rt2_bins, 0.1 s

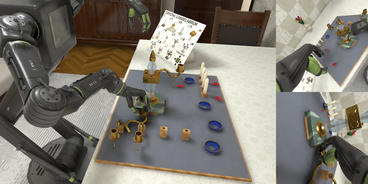R 466 -137 40, 39 -30 -87, 72 68 9, 17, tips 16 36 123, 24 67 125, 6 70 125, -10 42 56, -22 42 51. L 402 198 298, 0 0 -100, -91 42 0, 47, tips 15 -16 124, 24 -77 126, 6 -78 125, -10 -40 66, -21 -39 60. Base. Camera 549 -860 616, -11 83 -54, 99 14 1

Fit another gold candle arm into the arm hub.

0 129 128 132 128 128 128 248 127 121 132 128 131 129 128 131 130 128 128 128 128 128 128 128 128 128 128 128 128 130 128 128 128 128 128 128 128 128 128 128 128 128 128 128 128 128 128 128
